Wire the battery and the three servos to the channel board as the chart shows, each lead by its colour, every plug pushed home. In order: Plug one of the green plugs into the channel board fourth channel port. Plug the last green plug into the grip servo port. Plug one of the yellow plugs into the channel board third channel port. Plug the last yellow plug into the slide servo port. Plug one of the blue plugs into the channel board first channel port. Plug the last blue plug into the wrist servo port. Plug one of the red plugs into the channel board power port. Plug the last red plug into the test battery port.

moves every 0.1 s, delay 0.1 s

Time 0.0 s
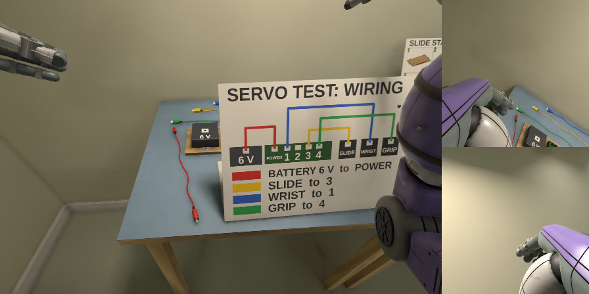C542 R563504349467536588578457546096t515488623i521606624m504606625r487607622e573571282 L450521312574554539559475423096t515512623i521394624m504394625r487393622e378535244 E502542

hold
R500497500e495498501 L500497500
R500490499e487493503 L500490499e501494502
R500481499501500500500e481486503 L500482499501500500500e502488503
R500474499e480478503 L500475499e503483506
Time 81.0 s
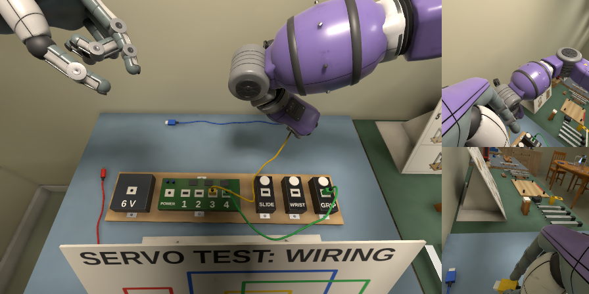C559 R546598324518593531587500451005t517534624i516562625m507545563r490543556e575522301 L473535293563557447436500423012t515472625i516435626m506456574r490460566e377529248 E500559

R490487480484492508500e505484496
R489489479484492507500i502486495e506492497
R488490478484492507500t500509497i501490497e504495498
R488493479483492506500t500507498i501492498e501493499
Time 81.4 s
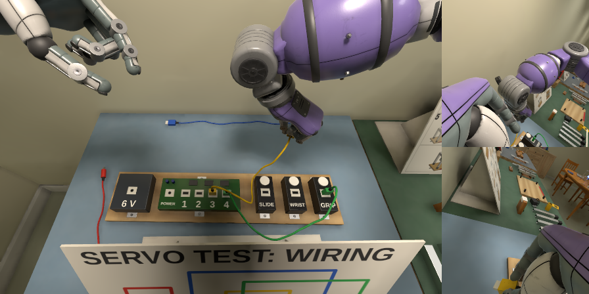C559 R542594315506599513592500460004t517534624i515562626m507545563r490543556e577516300 L473535293563557447436500423012t515472625i516435626m506456574r490460566e377529248 E500559

R489495480484492506500t500506498i501493498e495491500
R489498479483492505500t500506498i501494498m500500501e495495501
R488500479483492505500m500499501r500499501
R488502481483492505500m500499502
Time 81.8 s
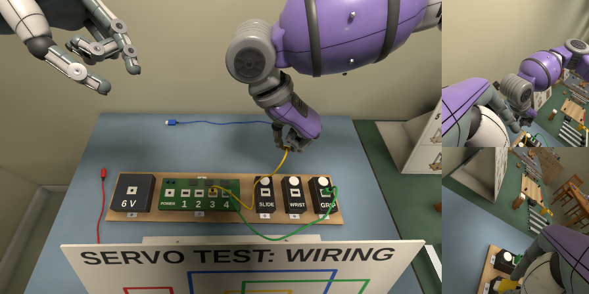C559 R536592304497599487596500473005t516533624i515562625m507545563r490543556e576513300 L473535293563557447436500423012t515472625i516435626m506456574r490460566e377529248 E500559

R489504482483492504500
R490507484483493503500
R491510485483492503500e487508505
R492513487483492503500e482506506
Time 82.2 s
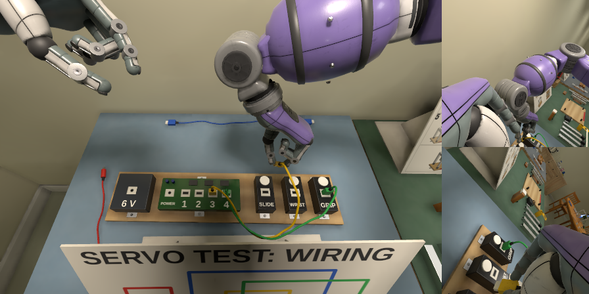C559 R531594296494592461599500484005t516533624i515562625m507544565r490542557e573518301 L473535293563557447436500423012t515472625i516435626m506456574r490460566e377529248 E500559

R493514489483492502500e482511506
R494517491484493501500
R496517494487494501500
R497520496492496501500
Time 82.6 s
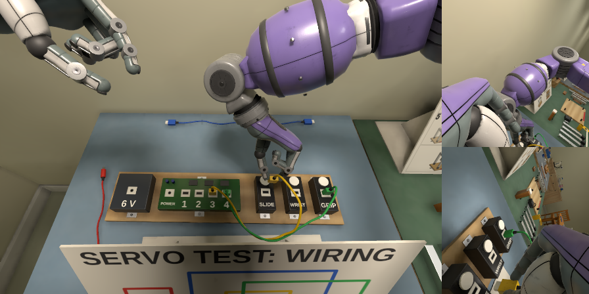C559 R529599290497580440600500496005t516533624i515562625m507544565r490542557e566522304 L473534293563557447436500423012t515472625i516435626m506456574r490460566e377529248 E500559

R498521497496498500500
R499514498
R500505500
hold
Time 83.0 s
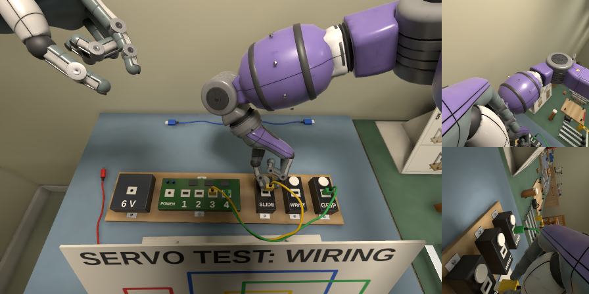C559 R528606289499577436600500498005t516533624i515562625m507544565r490542557e563529304 L473534293563557447436500423012t515472625i516435626m506456574r490460566e377529248 E500559

R500500500
R500501500
R499504501497499500500
R498508501495498500500
R499508500496499500500
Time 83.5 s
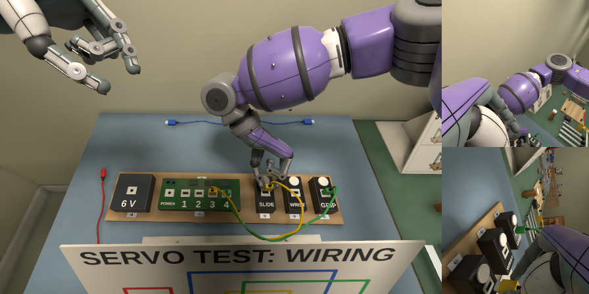C559 R528607289499576435600500499005t516533624i515562625m507544565r490542557e562530304 L473534293563557447436500423012t515472625i516435626m506456574r490460566e377529248 E500559

R500505500
R500504500
R500504500
R500504500
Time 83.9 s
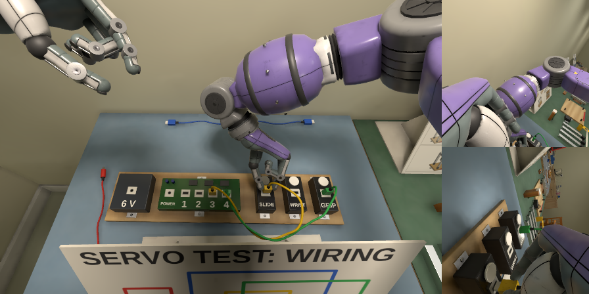C559 R528609289500573432600500500005t516533624i515562625m507544565r490542557e561533304 L473534293563557447436500423012t515472625i516435626m506456574r490460566e377529248 E500559

R500504500501500500500
R500502499507500500500i501493498r500500501
R500500498513500500500t502508498i502491498m500500499
R500499497516500500500t502506499i501493498m500501499r500501499
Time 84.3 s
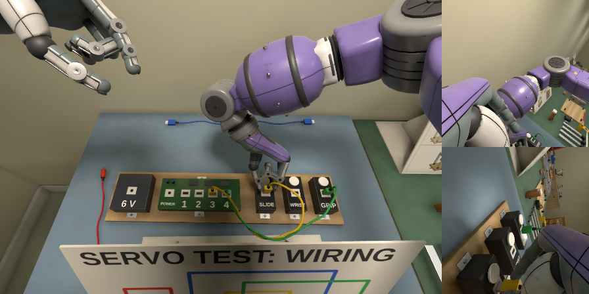C559 R528610289500578437600500500004t515534624i515562625m507544565r490542558e561533304 L473535293563557447436500423012t515472625i516435626m506456574r490460566e377529248 E500559

R500499497517500500500r500500499
R499499497517500500500t500506498e501485500
R499499497515500500500t500507498i501493498m500500501r500500501
R500500499509500500500t500506498
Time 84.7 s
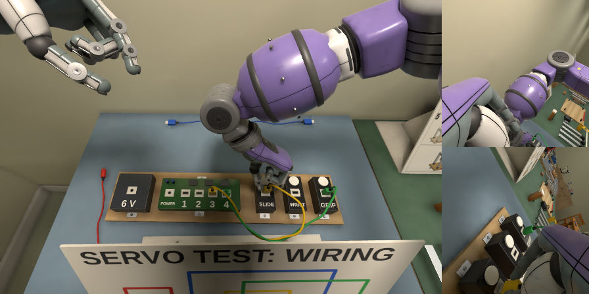C559 R528611289500590457600500500005t515533624i515562625m507545564r490542557e563527304 L473535293563557447436500423012t515472625i516435626m506456574r490460566e377529248 E500559

R500500500
R500500501501500500500t501507498i501492498
Rt502509498i502490498m500500499r500500499
Rt501506499i501493499
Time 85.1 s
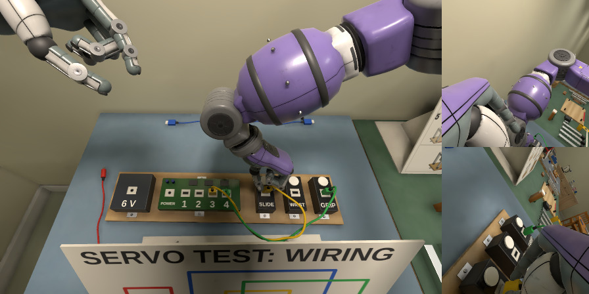C559 R528611289500593463600500500005t514534624i515562625m507545565r490543558e563525304 L473535293563557447436500423012t515472625i516435626m506456574r490460566e377529248 E500559

Rt501508498i501491498m499500500r500499500
Rt502515495i502484494m499500501
R500501500t503524491i504475490m500500501r500500501
R499504500500500499500t504525490i505474489m500500499r500501499
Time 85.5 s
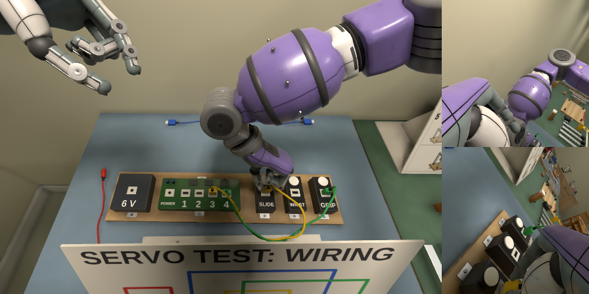C559 R528611289500593463600500500004t514534624i515562625m506545564r490542557e563525304 L473535293563557447436500423012t515472625i516435626m506456574r490460566e377529248 E500559

R498506500500501498500t504521492i504479492
R498507499500507499500t504524491i504475490
R498508499500511500500t505528488i506472487
R499508499500503500500t506530486i503468484
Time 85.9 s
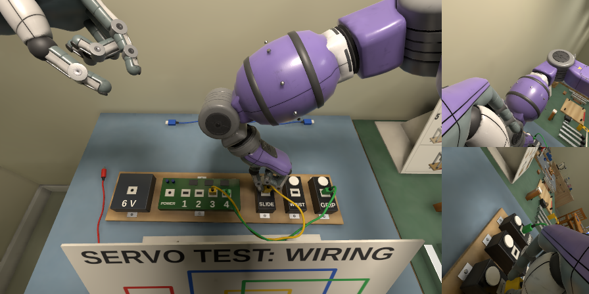C559 R527612289499593463600498494000t513540622i521555624m506545563r490543556e562526305 L473535293563557447436500423012t515472625i516435626m506456574r490460566e377529248 E500559

R501505499500491500500t506523487i502481488
R501502499500485500500t509524487i504479487
R501501500500486500500t506489506i498513506m500499511r500497510
R501500500500497500500t506488508i497515509
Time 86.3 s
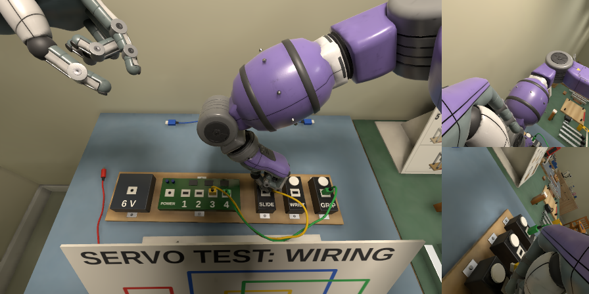C559 R527614289504593463600498506000t509553617i519540617m506545563r490543557e560528305 L473535293563557447436500423012t515472625i516435626m506456574r490460566e377529248 E500559

R500500500500509500500t506491506i497512507
R499501500500513500500t507496504i498506504
R499501500500508500500t507498503i499503502
R500500500500503500500i500501501
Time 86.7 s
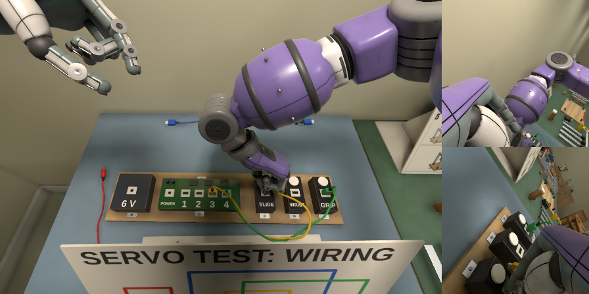C559 R527614289501593462600498497000t507549622i517547624m506544574r490540566e561528305 L473535293563557447436500423012t515472625i516435626m506456574r490460566e377529248 E500559

R500500500t508501501i500499500
Rt509515494i503484493m500499498r500501498
Rt511530485i506471482m500500497r500500497
Rt513536480i508467476m500500497r500500497
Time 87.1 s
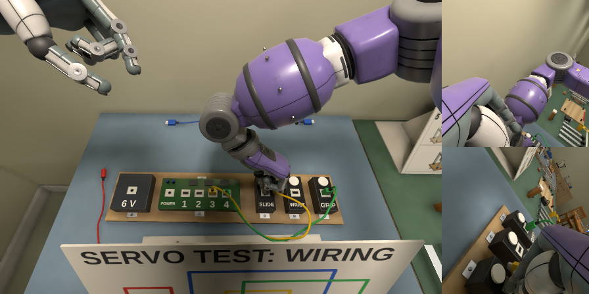C559 R527614289500593462600498495000t507550622i518543623m506544574r490541565e562529305 L473535293563557447436500423012t515472625i516435626m506456574r490460566e377529248 E500559

Rt512534481i506473479m500500497r500500497
Rt512531482i505478483m500500497r500500497
Ri504483487m500500497r500500497
Rm500500497r500500497
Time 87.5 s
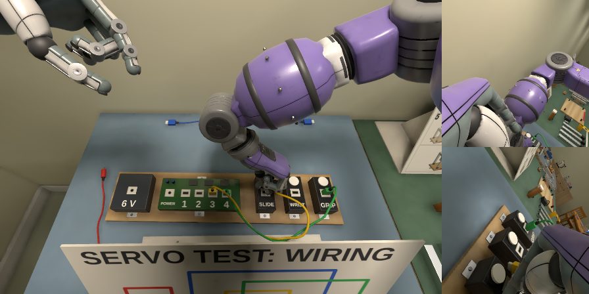C559 R527614289500593462600498495000t507556620i520532617m506548572r490540561e562529305 L473535293563557447436500423012t515472625i516435626m506456574r490460566e377529248 E500559

Rt513528483m500500497r500501497
Ri504482486m500500497r500501497
hold
Rt512526485r500501498
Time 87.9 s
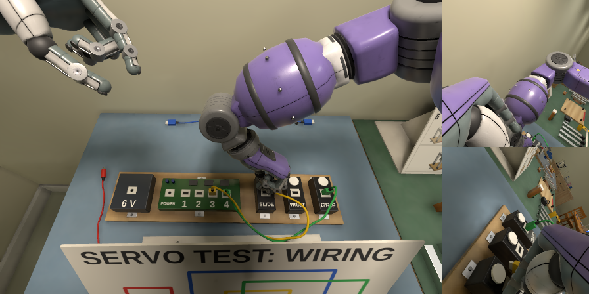C559 R527614289500593462600498495000t507558619i520532617m506550570r490541557e562529305 L473535293563557447436500423012t515472625i516435626m506456574r490460566e377529248 E500559

hold
Rr500502499
Ri504486488
Rt508486506i496521510
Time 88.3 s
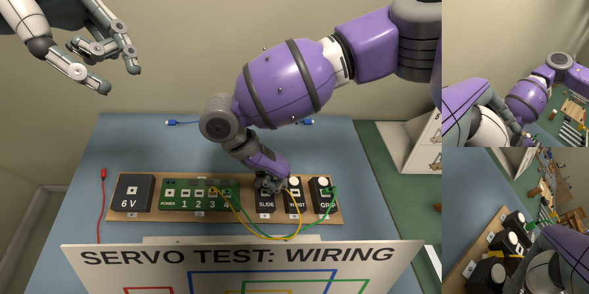C559 R527614289500593462600498495000t507559619i521529615m506551570r490543556e562529305 L473535293563557447436500423012t515472625i516435626m506456574r490460566e377529248 E500559

Rt508484505i497523511m500496500r500498504
Rt508485504m500494502r500497507
Rt507489502i499514505m500495503r500498507
Ri500510503m500496502r500499505
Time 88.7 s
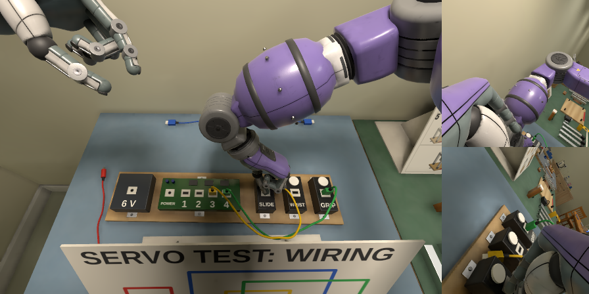C559 R527614289500593462600498495000t508549621i519543623m506546571r490541561e562529305 L473535293563557447436500423012t515472625i516435626m506456574r490460566e377529248 E500559

Rt505496501i500507502r500500503
Rt505498501i501505502r500500501
Ri501505502m500500498r500500499
Rt504498501m501500497r500500497
hold
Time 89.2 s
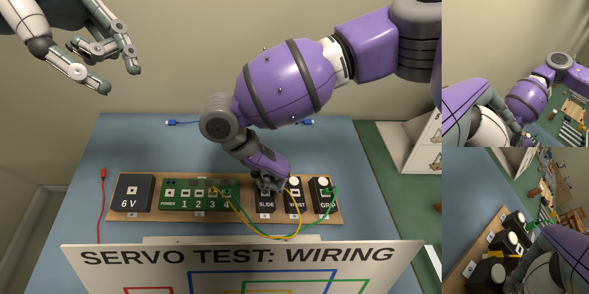C559 R527614289500593462600498495000t509548620i520543623m506543572r490541564e562529305 L473535293563557447436500423012t515472625i516435626m506456574r490460566e377529248 E500559

Rm500500498r500501498
Ri501505502
hold
Rt503497501m500500499
Ri501506502
hold
R500499500t502497501i502506502
R500492502t502492501i501510503m500500501r500499501
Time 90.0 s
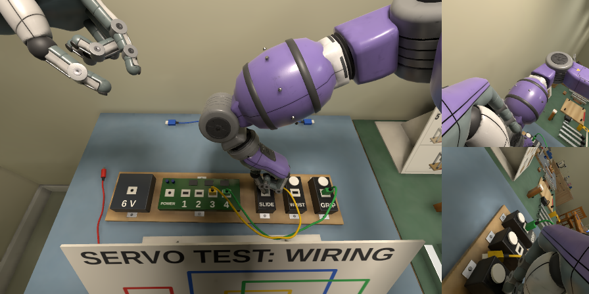C559 R527614289500593462600498495000t509547620i520543623m506543568r490541561e562529305 L473535293563557447436500423012t515472625i516435626m506456574r490460566e377529248 E500559

R500485504t502484502i501517505m500500504r500499503
R502481508t502480502i500522505m500500506r500499505
R506481511t502486502i499519503
R512483516i498511500
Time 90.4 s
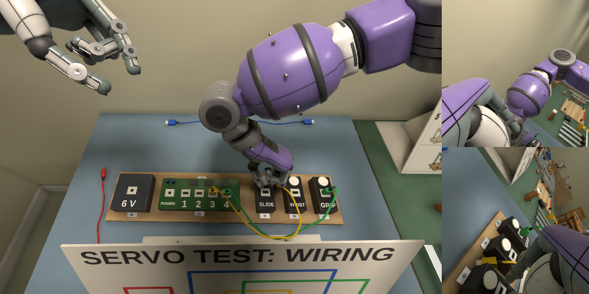C559 R528608291500593463600498495006t511530622i521560628m506543573r490540565e563525304 L473535293563557447436500423012t515472625i516435626m506456574r490460566e377529248 E500559

R516488518t502498501i498508500
R516491518t502500501i498505499
R513495515i498503498
R508497509
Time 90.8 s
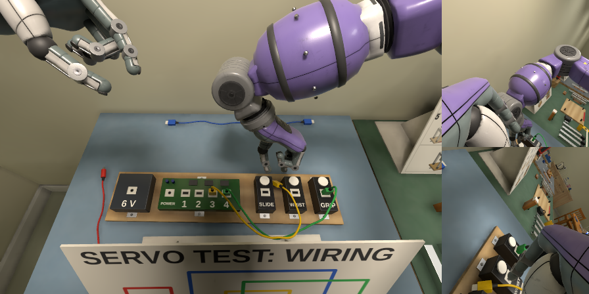C559 R534603298500593462600498495012t513527623i518564628m506543574r490540566e569521303 L473535293563557447436500423012t515472625i516435626m506456574r490460566e377529248 E500559

Rt501501500i498501497
hold
hold
R502503494500496500500t501501501i499498500
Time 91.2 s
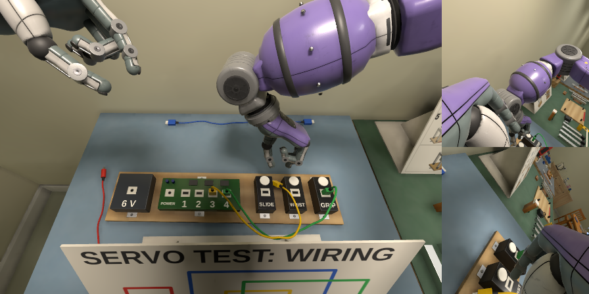C559 R535602300500593462600498495012t514527623i516566626m506543574r490540566e570520302 L473535293563557447436500423012t515472625i516435626m506456574r490460566e377529248 E500559

R504505489500492500500t501501500i499496499
R506506486500489500500t502511497i501487496m500500498r500500498
R507507484500488500500t501502500i500499500m500501500r501500500
R508508484500488500500t501506499i501494499m500500499r500500499
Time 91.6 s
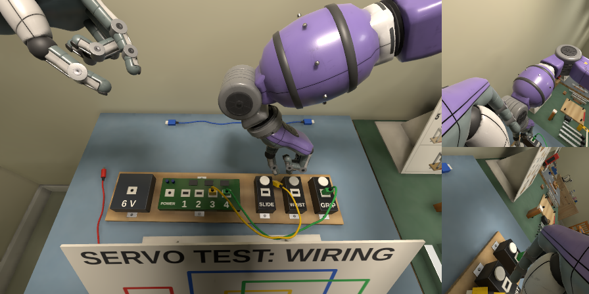C559 R537604295505593463600498507002t516533622i516557623m506543573r490540565e571520302 L473535293563557447436500423012t515472625i516435626m506456574r490460566e377529248 E500559

R508507484500488500500t499495502i499506502m500500501r500500501
R507506486500490500500t500501500i500499499
R506507487500491500500t499497501i499505501e497500501
R504511490
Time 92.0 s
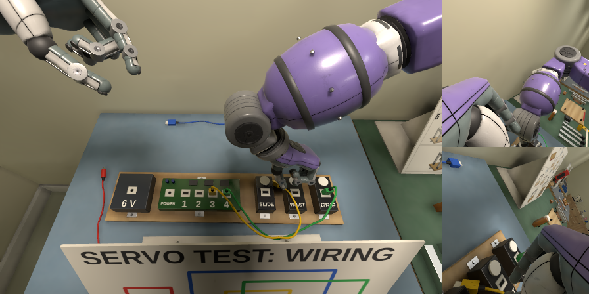C559 R541607289510593464597498523004t515532624i516559624m506544574r490540566e571521302 L473535293563557447436500423012t515472625i516435626m506456574r490460566e377529248 E500559

R503515493500498500500
R502515495
R500512496
R499506498
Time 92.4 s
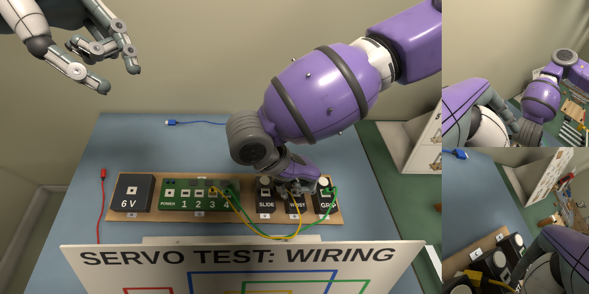C559 R542613286512593464596498527007t515531624i515562625m506544574r490540566e570524303 L473535293563557447436500423012t515472625i516435626m506456574r490460566e377529248 E500559

hold
hold
R501500500t500502500i500498500
Rt500505500i500496500
R501500500i500496500
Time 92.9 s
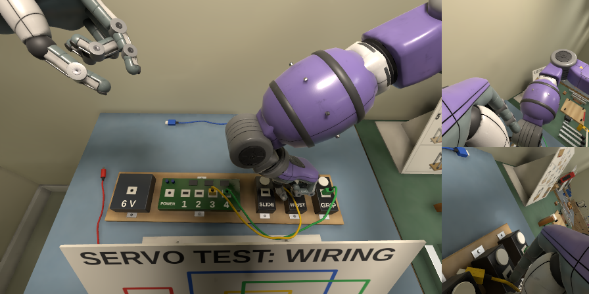C559 R542614285512593464596498527006t515531624i515561625m506544574r490540566e570525303 L473535293563557447436500423012t515472625i516435626m506456574r490460566e377529248 E500559

Rt500504500i501495500
Rt500504500i501495500
Ri501495500
R500499500t500504500i501494500
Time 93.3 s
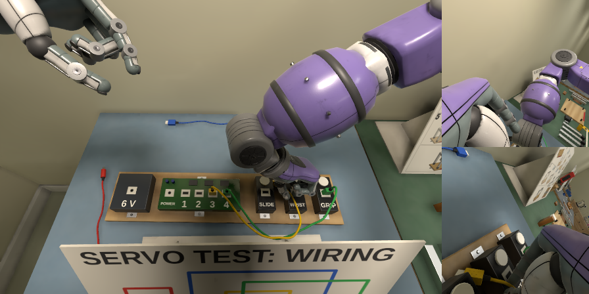C559 R542614285512593464596498527000t515537624i516557626m506544574r490540566e570525303 L473535293563557447436500423012t515472625i516435626m506456574r490460566e377529248 E500559

R500496500t500504500i501494499
R500491500t500504500i501493498
R500487500t500506500i501493498
R500483500t500507499
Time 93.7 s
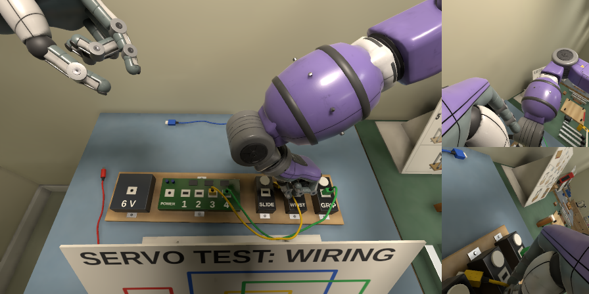C559 R542611285512593464596498527000t515539625i517554626m506544574r490540566e570524303 L473535293563557447436500423012t515472625i516435626m506456574r490460566e377529248 E500559

R500481500t500505498i500494498
R500480500t501510496i502488496m500500497r500500497
R500482500t501512496i502487496
R500489500t501512496m500500497r500500497
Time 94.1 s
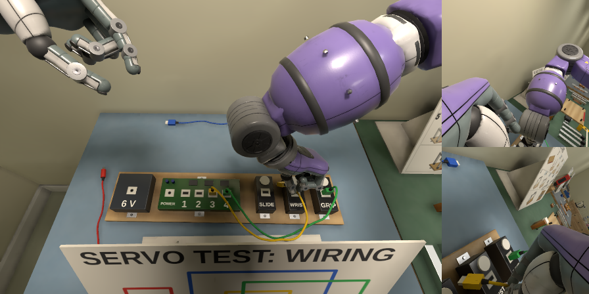C559 R542604285512593465596498527000t515539625i516554626m506544574r490540565e572519302 L473535293563557447436500423012t515472625i516435626m506456574r490460566e377529248 E500559

Rm500500497r500500497
Rm500500497r500500497
Rm500500497r500500497
Rm500500497r500500497
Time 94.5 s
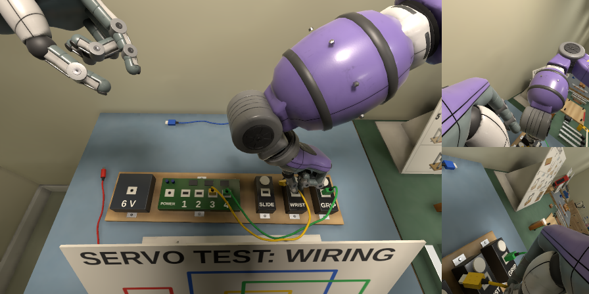C559 R542601285512593464596498527000t515539625i516553626m506544569r490540561e573517301 L473535293563557447436500423012t515472625i516435626m506456574r490460566e377529248 E500559

R500499501m500500497
R499496505502503499500m500500497r500501498
R498493509505506499500m500500497r500501498
R497492513506508499500m500501498
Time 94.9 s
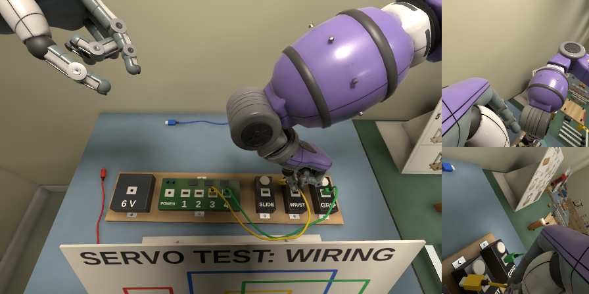C559 R542601286512593465597497525000t515539625i516553626m506544566r490541558e573517301 L473535293563557447436500423012t515472625i516435626m506456574r490460566e377529248 E500559

R497492515507509499500m500501498r500501499
R497494517509511499500
R497497518511513498500r500502499
R497501518511514498500
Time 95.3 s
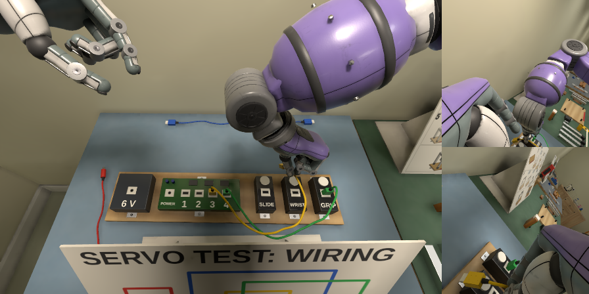C559 R540598294508597476599494509000t515539625i516553626m506545563r490542556e573514301 L473535293563557447436500423012t515472625i516435626m506456574r490460566e377529248 E500559

R497504518511514498500
R497507517511514498500
R497508516512513499500e493502502
R498509516512513499500e493502502
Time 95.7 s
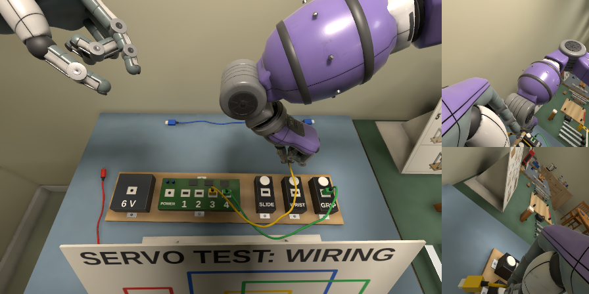C559 R539600302508599490599491487000t515539625i516553626m506545563r490543556e571515302 L473535293563557447436500423012t515472625i516435626m506456574r490460566e377529248 E500559

R498510516511514498500
R498513515511514498500
R498514517511513499500
R498518518511513499500
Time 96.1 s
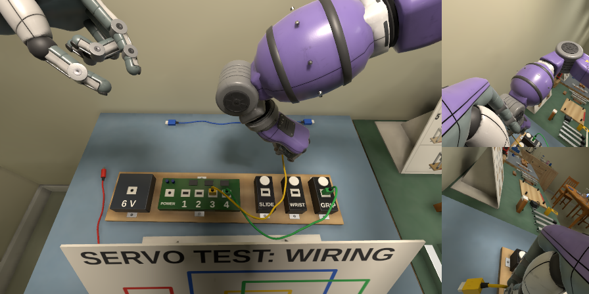C559 R538605309510599505594492466000t515539625i516553626m506545563r490543556e567517303 L473535293563557447436500423012t515472625i516435626m506456574r490460566e377529248 E500559

R498520518510512499500
R498523516507509499500
R499524514504505499500
R500524511
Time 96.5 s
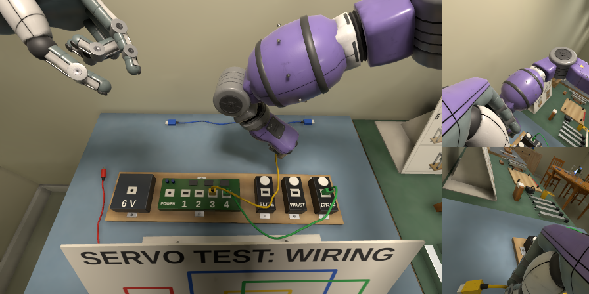C559 R538613317513598514587495451000t515539625i516553626m506545563r490543556e564524304 L473535293563557447436500423012t515472625i516435626m506456574r490460566e377529248 E500559

R500519508
R500515504501500500500
R500512502e500511499
R500511501e502513499
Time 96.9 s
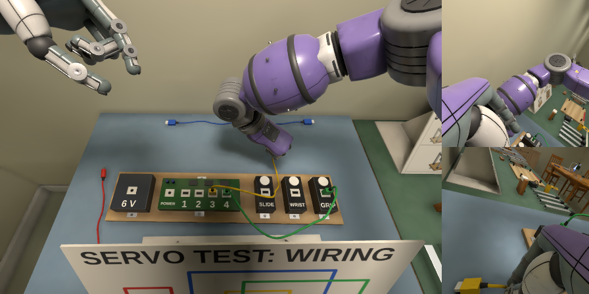C559 R538620320514598515587496450000t515539625i516553626m506545563r490543556e561530305 L473535293563557447436500423012t515472625i516435626m506456574r490460566e377529248 E500559

R500509503e503512498
R500505502
R500501501
hold
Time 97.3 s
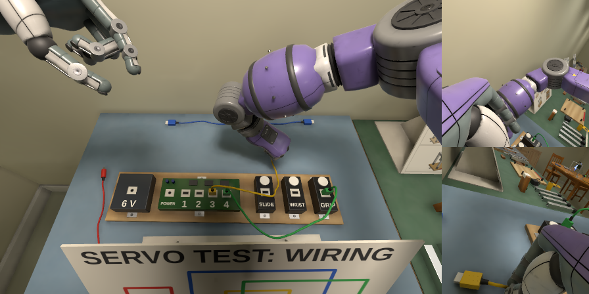C559 R538624321513598516587496451000t515539625i516553626m506545563r490543556e561535304 L473535293563557447436500423012t515472625i516435626m506456574r490460566e377529248 E500559

hold
Rt501512496
Rt501506497i501495498m500500503r500499502
Rt501496499i500506500m500499506r500497506
Rt500489499i498515500m500497508r500498506
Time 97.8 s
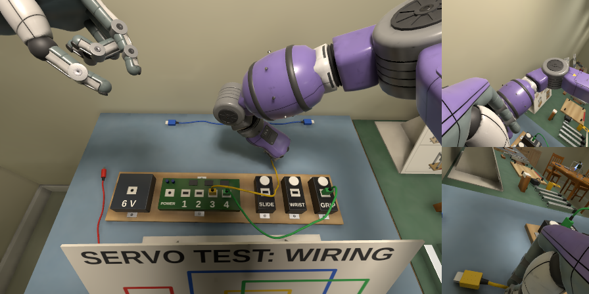C559 R538624320513598516587496451000t515537625i517551626m506545564r490543557e561535304 L473535293563557447436500423012t515472625i516435626m506456574r490460566e377529248 E500559

Rt500489499i498520500m500499508r500498507
Rt500491500m500500506r500499505
Rt500497500i499504499m500500502
Ri500499500m500501501
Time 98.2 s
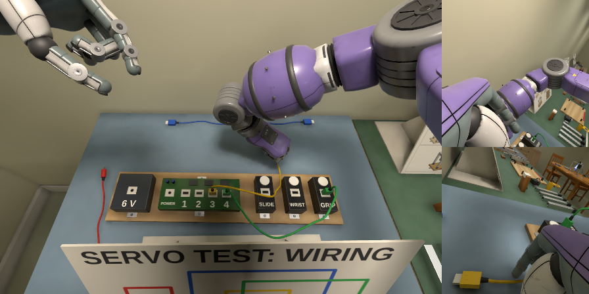C559 R538624321513598516587496451015t515526624i515570626m506543574r490540565e561535304 L473535293563557447436500423012t515472625i516435626m506456574r490460566e377529248 E500559

hold
R500496500
R500491500
R500484500
R500477500
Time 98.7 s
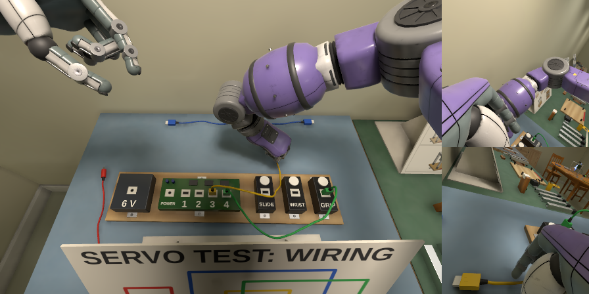C559 R538623320514598516587496451014t515526624i515568626m506544574r490540566e562534304 L473535293563557447436500423012t515472625i516435626m506456574r490460566e377529248 E500559

R500470500
R500469500
R500480500
R500492500
